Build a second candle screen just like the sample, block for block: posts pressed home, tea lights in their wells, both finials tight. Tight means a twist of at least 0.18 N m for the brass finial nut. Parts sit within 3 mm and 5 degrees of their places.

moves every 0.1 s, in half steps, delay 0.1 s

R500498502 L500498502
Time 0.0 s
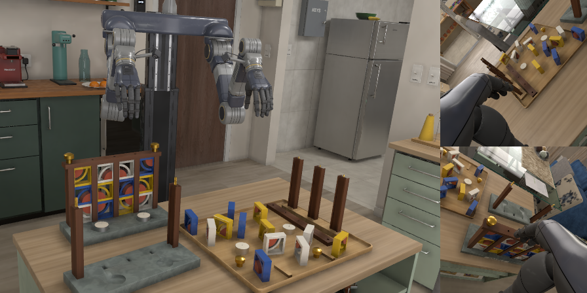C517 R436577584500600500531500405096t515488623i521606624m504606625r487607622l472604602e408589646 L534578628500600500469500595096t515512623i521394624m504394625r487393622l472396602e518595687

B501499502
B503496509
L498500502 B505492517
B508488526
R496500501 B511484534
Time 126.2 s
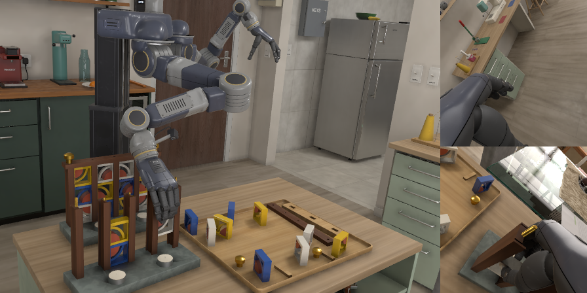C517 R472622501502600502566500425019t517532625i523566625m504566624r488579622l475584609e513552555 L550542733500600500400500509096t515512623i521394624m504394625r487393622l472396602e488552766

Rt499489500i500508500m500508501r500508500l500504500
Rt499486500i499509500m500510501r500508500l499504500
Ri499506500m500507501r500503500l499501501
Rm500503501r500498500l498500500
Ri499500500r500494500l499498500
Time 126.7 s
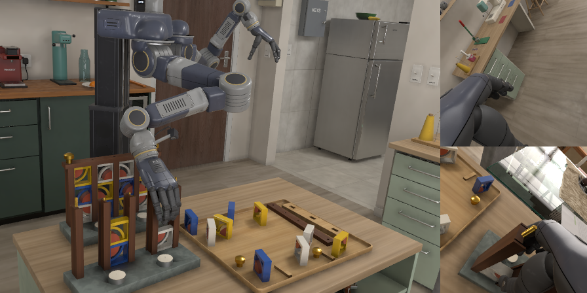C517 R472622501502600502566500425043t515519625i522576625m504577625r488587622l474589609e513552555 L550542733500600500400500509096t515512623i521394624m504394625r487393622l472396602e488552766

Rr500493500l498498500
Rr500493500l499496500
R498484500r500494499l499498499
R498458500l499497499
R498434500e511462504
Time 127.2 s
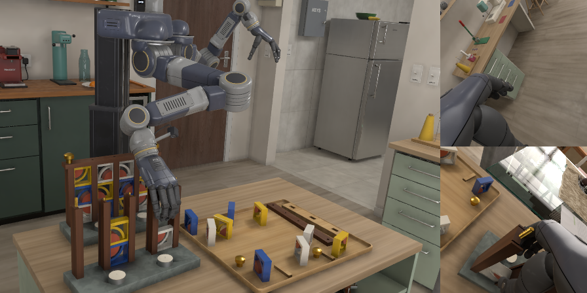C517 R472617501502600502566500425043t515518625i521576625m504576625r488577621l473580611e513550556 L550542733500600500400500509096t515512623i521394624m504394625r487393622l472396602e488552766

R498420500l499502499e511454504
R498412500500500500500l500499499e507458505
R500412500e507456507 Le500498500
R524428500500492500500e513460518
R565456500500480500500e522476543
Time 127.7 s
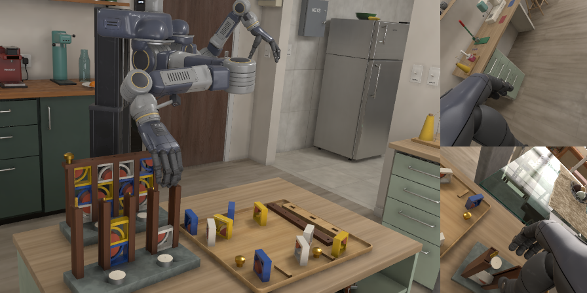C517 R473597501501600501567500425043t515518625i521576625m504576625r488577621l472579609e515540556 L550542733500600500400500509096t515512623i521394624m504394625r487393622l472396602e488552766

R594480503500470500500e529490558
R604496503500466500500e527500558
R606502503500466500500e522502555
R604508503500466500500e516504546
R602516504500468500500e513506540
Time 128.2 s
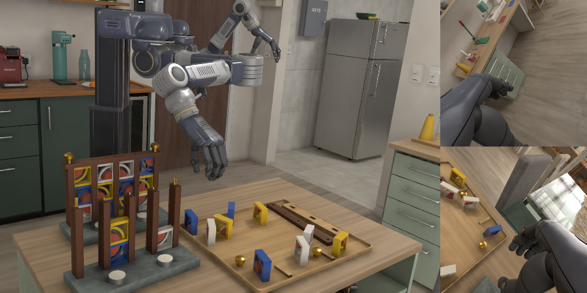C517 R503594503500600502587501451043t515518625i521576625m504576625r488577621l472579609e521538572 L550542733500600500400500509096t515512623i521394624m504394625r487393622l472396602e488552766

R602526504498468498500e508512533
R600536504498468498500e507518525
R596544503500470498500
R592552504500472498500
R586560503498472498500e498530502
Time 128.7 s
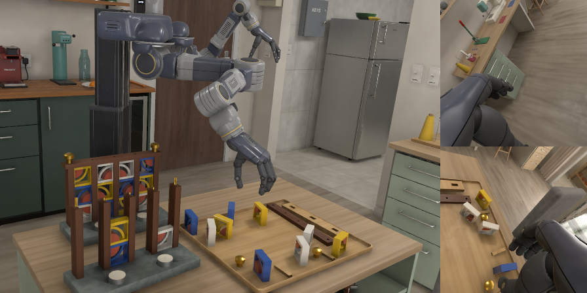C517 R531604504499600501598501479043t515518625i521576625m504576625r488577621l472579609e523544578 L550542733500600500400500509096t515512623i521394624m504394625r487393622l472396602e488552766

R582564502498474498500e495530493
R581568500500474498500e491534483
R580570502500474498500e488538478
R580568502498476498500e485540474
R569558500498480498500e484532470
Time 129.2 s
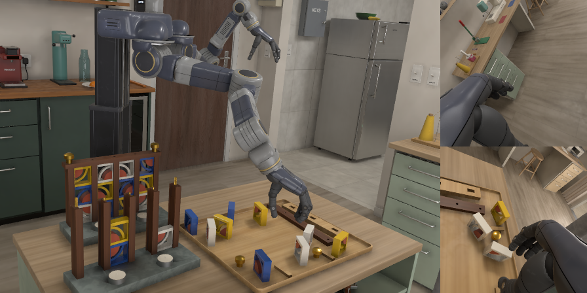C517 R552621505499600501600501502043t515518625i521576625m504576625r488577621l472579609e521551574 L550542733500600500400500509096t515512623i521394624m504394625r487393622l472396602e488552766

R551544499498484498500
R530526499498490498500
R512508498500496498500
hold
hold
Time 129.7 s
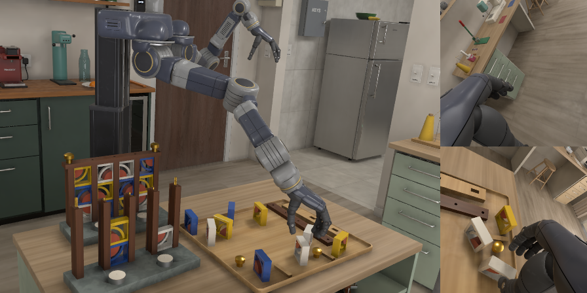C517 R563630505499600500599501513043t515518625i521576625m504576625r488577621l472579609e518557568 L550542733500600500400500509096t515512623i521394624m504394625r487393622l472396602e488552766

hold
R494518499t500502500r500496500l500496500
R492536499t500508499i500497500m500498500
R494536499t500502500i500499500m500499500
R496526501t500508499i500496500m500497500
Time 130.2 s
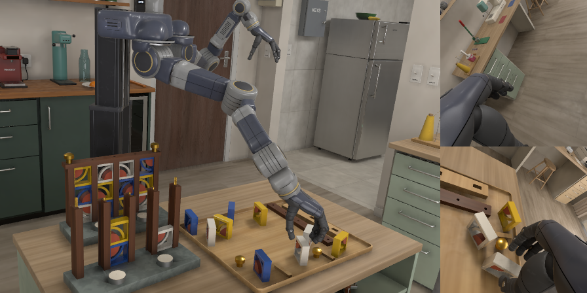C517 R562635505500600500599500513038t515522624i521575625m504575625r488573621l472575609e517559568 L550542733500600500400500509096t515512623i521394624m504394625r487393622l472396602e488552766

R498512500t500499500i500498500m500497500
Rt500504499i500498500m500499500
Rt499497500m500499500
hold
Rt501506501i500497501m500496501r500506500l501505500
Rt500509500i502495500m499495500l502504500
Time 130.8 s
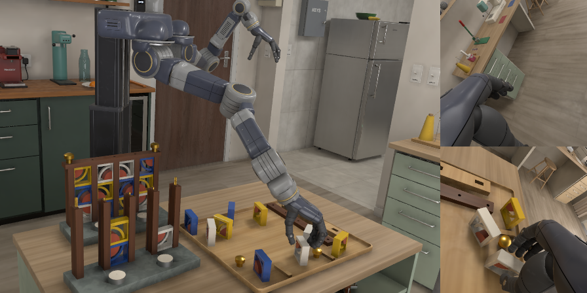C517 R562637505500600500599500513035t515523624i521572625m504573625r488573621l472575609e516561567 L550542733500600500400500509096t515512623i521394624m504394625r487393622l472396602e488552766

Rt501511499i502492498m500493497l502504500
Rt501513498i501492499m500493498l502503500
Rt502512498i500493498m500493497
Rt502512497i499493498m500493497l501503500
Rt501514496m500493497l500503500
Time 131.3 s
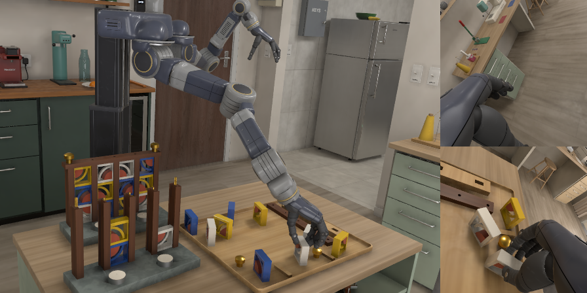C517 R562637505500600500599500513016t516534624i523565625m504565624r488578621l475581609e516561567 L550542733500600500400500509096t515512623i521394624m504394625r487393622l472396602e488552766

Rt500514496l500503500
Rl500503500
Rl500503500
Rl499503500
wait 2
R494474499
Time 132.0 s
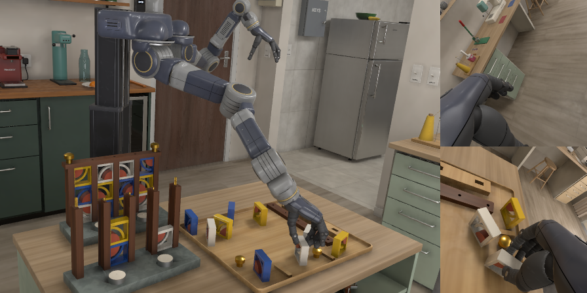C517 R562637505500600500599500513015t516535624i522565624m503565623r488579621l474588609e516561567 L550542733500600500400500509096t515512623i521394624m504394625r487393622l472396602e488552766

R483450497500502498500e512472512
R458442491500510498500e515468518
R428444483500516500500e513472514
R409450478500518502500e507478507
R402456475500520502500e504480497
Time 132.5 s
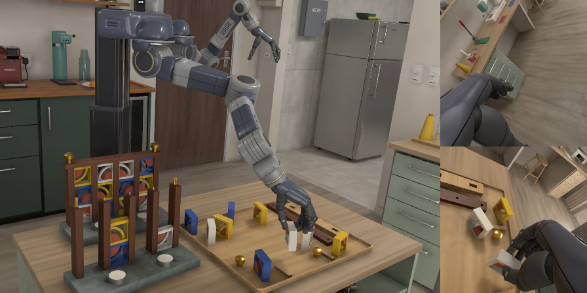C517 R548624502500600499600500502015t516534624i522565624m503564623r488579621l474588609e519553571 L550542733500600500400500509096t515512623i521394624m504394625r487393622l472396602e488552766

R402458473500522500500e500482490
R402460475502522502500e496484480
R402458475502520502500e493484475
R402458475500520502500e493480473
R404458475500520502500e490478469
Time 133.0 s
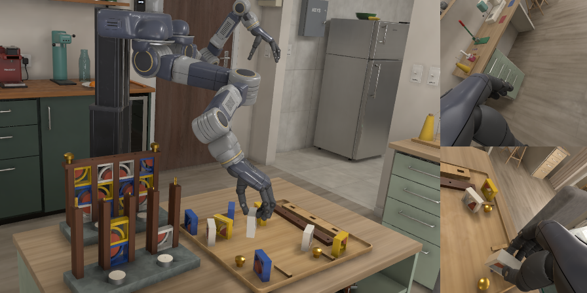C517 R521612494500600499598500482015t516534624i522565624m503564623r488579621l474588609e518548566 L550542733500600500400500509096t515512623i521394624m504394625r487393622l472396602e488552766

R404458475500522500500e485484464
R404458475500522500500e483486462
R404460477502520502500e478482455
R402458477502520502500e475478454
R402456477500520500500
